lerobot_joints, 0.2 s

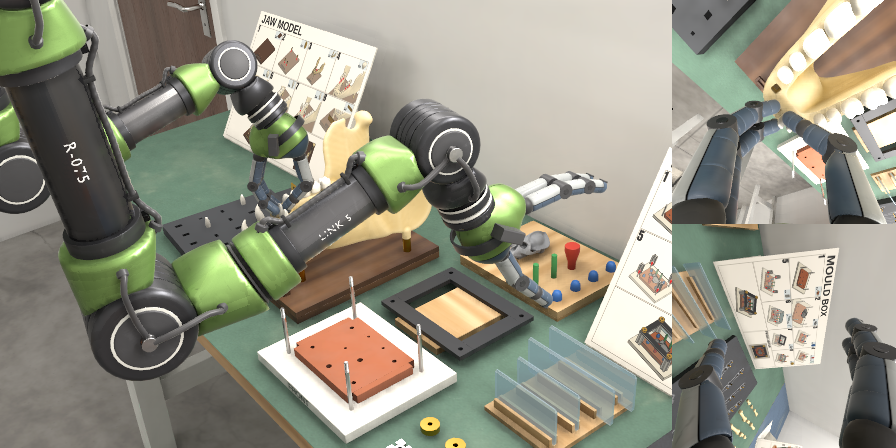R joints 12 -2 115 -3 -91 -5, 586 -335 261, 86 -18 -48, 49 -1 87, 126, tips 0 -75 146, 12 74 147, -12 74 147. L joints -2 -1 106 25 -78 140, 485 161 156, -8 2 -100, 72 -69 -7, 1, tips 0 7 143, 12 -13 146, -12 -10 145. Torso joints 827. Base. Camera -93 -938 809, 45 74 -49, 82 -57 -10
{"right_j1.pos": 12.1, "right_j2.pos": -2.0, "right_j3.pos": 114.8, "right_j4.pos": -3.2, "right_j5.pos": -91.4, "right_j6.pos": -4.6, "right_grip.pos": 100, "right_thumb_x.pos": 0.0, "right_thumb_y.pos": -74.9, "right_thumb_z.pos": 145.6, "right_index_x.pos": 11.5, "right_index_y.pos": 73.7, "right_index_z.pos": 146.7, "right_middle_x.pos": -11.5, "right_middle_y.pos": 73.7, "right_middle_z.pos": 146.7, "left_j1.pos": -2.2, "left_j2.pos": -1.3, "left_j3.pos": 106.0, "left_j4.pos": 25.3, "left_j5.pos": -78.5, "left_j6.pos": 139.8, "left_grip.pos": 1, "left_thumb_x.pos": 0.0, "left_thumb_y.pos": 6.8, "left_thumb_z.pos": 143.1, "left_index_x.pos": 11.5, "left_index_y.pos": -12.5, "left_index_z.pos": 146.4, "left_middle_x.pos": -11.5, "left_middle_y.pos": -9.9, "left_middle_z.pos": 144.9, "t1.pos": 827.3, "forward.pos": 0.0, "left.pos": 0.0, "turn_left.pos": 0.0}

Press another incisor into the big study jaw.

{"right_j1.pos": 12.1, "right_j2.pos": -2.0, "right_j3.pos": 114.8, "right_j4.pos": -3.2, "right_j5.pos": -91.4, "right_j6.pos": -4.6, "right_grip.pos": 100, "right_thumb_x.pos": 0.0, "right_thumb_y.pos": -74.8, "right_thumb_z.pos": 145.6, "right_index_x.pos": 11.5, "right_index_y.pos": 73.6, "right_index_z.pos": 146.8, "right_middle_x.pos": -11.5, "right_middle_y.pos": 73.6, "right_middle_z.pos": 146.8, "left_j1.pos": -2.3, "left_j2.pos": -1.4, "left_j3.pos": 105.2, "left_j4.pos": 25.3, "left_j5.pos": -77.6, "left_j6.pos": 139.5, "left_grip.pos": 0, "left_thumb_x.pos": 0.0, "left_thumb_y.pos": 3.3, "left_thumb_z.pos": 141.6, "left_index_x.pos": 11.5, "left_index_y.pos": -12.7, "left_index_z.pos": 146.5, "left_middle_x.pos": -11.5, "left_middle_y.pos": -5.2, "left_middle_z.pos": 143.1, "t1.pos": 827.3, "forward.pos": -0.1, "left.pos": 0.2, "turn_left.pos": 0.0}
